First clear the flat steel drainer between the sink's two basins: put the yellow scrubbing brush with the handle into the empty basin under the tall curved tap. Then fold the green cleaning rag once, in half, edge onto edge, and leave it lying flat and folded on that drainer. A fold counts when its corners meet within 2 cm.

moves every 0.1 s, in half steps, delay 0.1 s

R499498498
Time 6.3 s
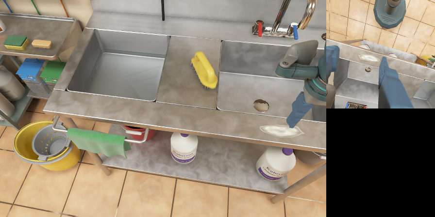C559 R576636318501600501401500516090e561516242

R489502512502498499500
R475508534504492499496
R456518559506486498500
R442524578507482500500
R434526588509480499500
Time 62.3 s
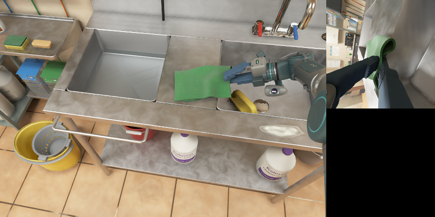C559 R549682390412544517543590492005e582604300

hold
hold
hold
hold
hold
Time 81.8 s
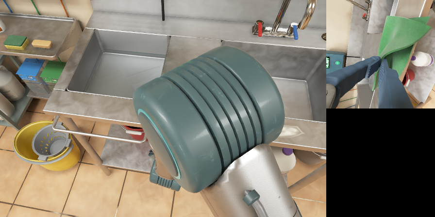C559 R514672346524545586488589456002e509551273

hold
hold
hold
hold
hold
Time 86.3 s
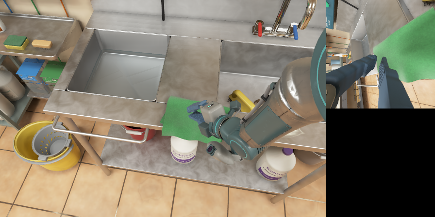C559 R518669349453566558543575450007e549539276

R515506543482466484500
R514510546481468479500
R513512544483468478493
R509514542484470480500
R509516538484472480500
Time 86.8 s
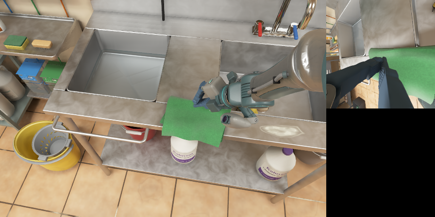C559 R521672360452580536565560454000e553544281

R508512529488478482500
R507508517491484487500
R505502507495492493500
hold
R501498497
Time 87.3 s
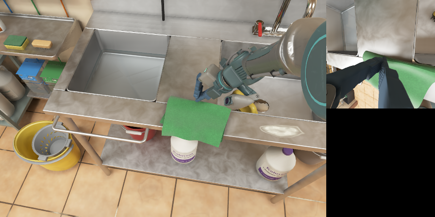C559 R522674365456587524576550458000e552549284

hold
hold
hold
hold
hold
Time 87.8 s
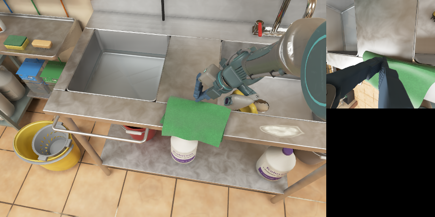C559 R522674365456587524576550458000e552549284

R501496494
hold
hold
hold
R510502493
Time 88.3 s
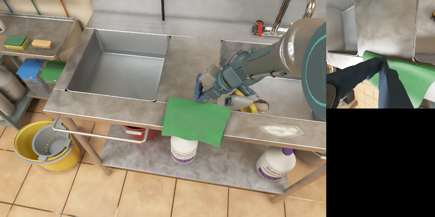C559 R522674365456587525576550458000e552549284

R517506486
R520510486
R514512493
R510516500
R507516507
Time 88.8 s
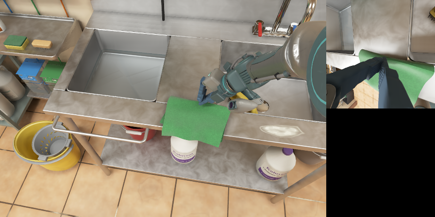C559 R526678364456586524576550458000e554550285

R504510509
R504504509
R504502509
R505502511
R505502511
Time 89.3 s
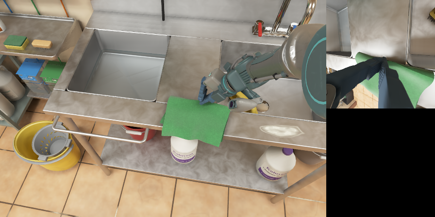C559 R527680366456587524576550458000e554553287

R504504509
R504506509
R504508509
R504510509
R503512508
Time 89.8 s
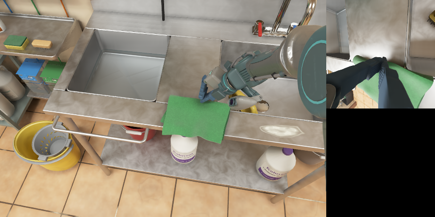C559 R528683370456587524576550458000e555556289

hold
hold
hold
R501498497
hold
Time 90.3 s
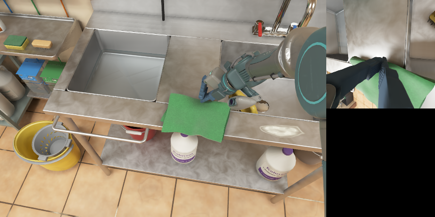C559 R528683370456587524576550458000e555557290

hold
R501500497
R501498497
R499480498
R492460498
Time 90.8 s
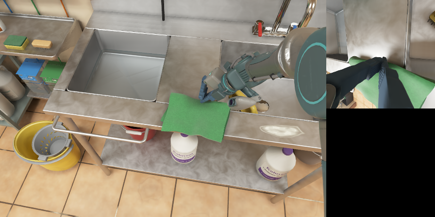C559 R528681370456587525576550458000e555557290

R469452497
R446460496
R432476496
R431490499
R444498500
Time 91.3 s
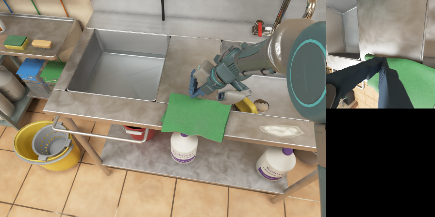C559 R515675370457587524576550458000e547552287

R463498499
R483496497
hold
hold
R500498500
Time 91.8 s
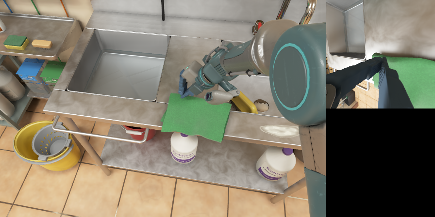C559 R510675370456587524576550458000e545553287

R491500501
R483502504
R481504504
R485508506
R496512508
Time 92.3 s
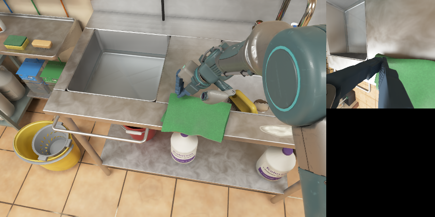C559 R506677372456587524576550458000e543555288

R502514511
R508510512
R506504513
R506502513
R506500513
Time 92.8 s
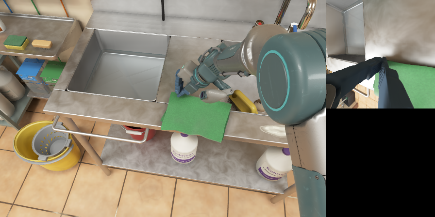C559 R507680375456587524576550458000e543559290

R506502513
R506504513
R505506511
R506508513
R505510511
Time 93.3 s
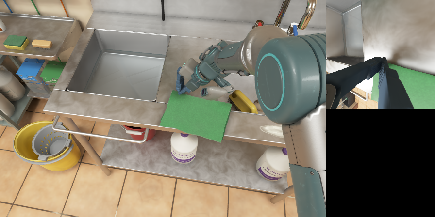C559 R508682379456587524576550458000e544562292

R504512509
R503508505
R503500501
hold
hold
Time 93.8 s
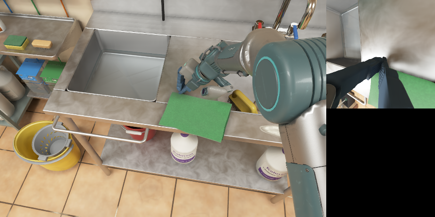C559 R509684380456587524576550458000e544564294

hold
R496488498
R491480497
R479480490
R473492485
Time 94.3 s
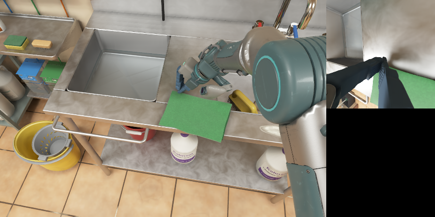C559 R507681380456587525576550458000e543563293

R479504487
R491510494
R501508497
hold
hold
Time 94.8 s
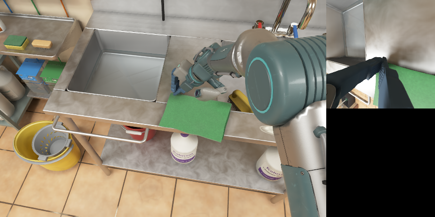C559 R504683379456587525576550458000e541563293

hold
hold
hold
R501500497
R501502497
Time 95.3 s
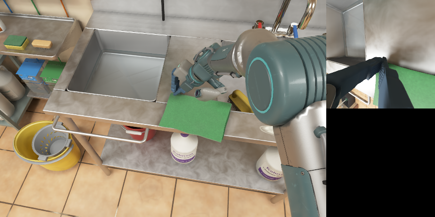C559 R504683379456587525576550458000e541563293

R501506497
R502506499
R501496497
hold
hold
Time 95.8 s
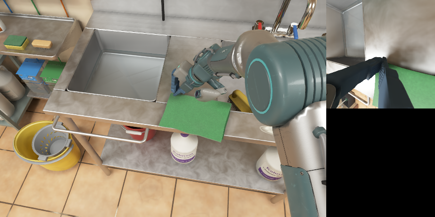C559 R503684379456587524576550458000e541564293

hold
hold
R503498498
hold
R504498502
